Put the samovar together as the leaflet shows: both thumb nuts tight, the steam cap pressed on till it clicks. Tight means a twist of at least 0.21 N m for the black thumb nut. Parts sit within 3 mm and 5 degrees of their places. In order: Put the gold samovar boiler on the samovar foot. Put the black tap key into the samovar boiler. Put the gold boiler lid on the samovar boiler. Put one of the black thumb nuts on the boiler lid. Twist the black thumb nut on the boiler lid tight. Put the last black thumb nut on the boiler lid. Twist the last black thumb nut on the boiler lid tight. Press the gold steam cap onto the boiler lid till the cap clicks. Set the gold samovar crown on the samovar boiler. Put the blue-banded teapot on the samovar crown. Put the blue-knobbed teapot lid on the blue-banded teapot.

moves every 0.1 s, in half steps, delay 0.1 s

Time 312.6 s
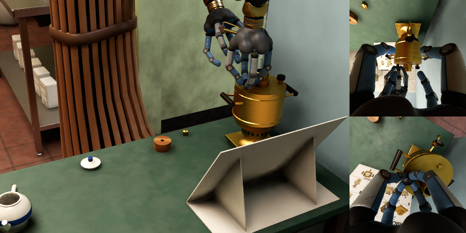C530 R568661602499600501600500508020t500481678i518499678m500521679r478500678e500589681 L561661655530568433544553573095t500557679i557500678m500443679r443500679e468614779

R498496499498522499500
R498496499498522499500i466503477m497465477
R497496501500522500500
R497496501500522500500
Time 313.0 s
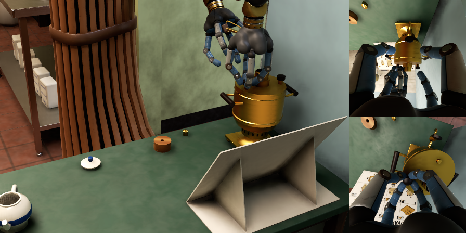C530 R568661602500600501600500491020t500481678i519498679m503521678r479502678e501588682 L561661655530568433544553573095t500557679i557500678m500443679r443500679e468614779

R497498501500514500500i466505476m495465476r532497478
hold
hold
R498496499500508500500
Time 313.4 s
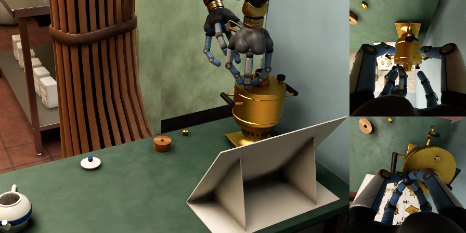C530 R568661602500600501599500484020t500481678i519498678m503521678r479502678e501588682 L561661655530568433544553573095t500557679i557500678m500443679r443500679e468614779

R498496499500516500500m494465477
R498496499498518499500e509488504
R498496499498518499500i466506476m493465477r532496478
R498496499500518500500
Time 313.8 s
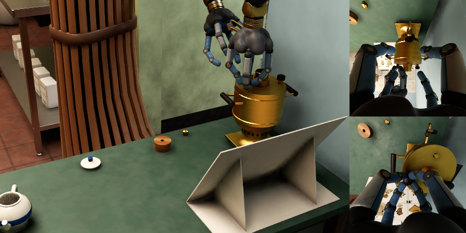C530 R568661602500600501596500474020t500481678i519498678m503521679r479502678e502587683 L561661655530568433544553573095t500557679i557500678m500443679r443500679e468614779

R497496501500518500500
Ri466507476
hold
hold
